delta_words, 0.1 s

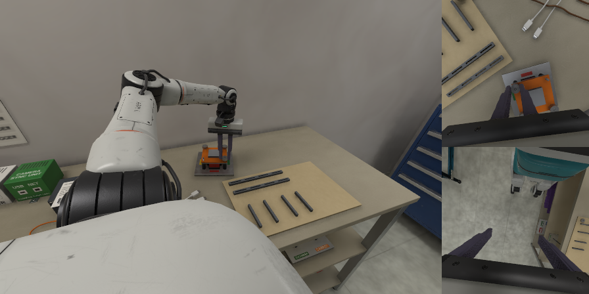R 319 188 -83, 0 100 0, -34 0 94, 128. L 17 461 642, 0 100 0, -99 0 13, 23. Base. Head 70 33. Camera 1394, 0 54 84, 100 0 0

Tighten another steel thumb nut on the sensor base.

R right 0 L up 1 cw 5 open 10 B500500500 E500500
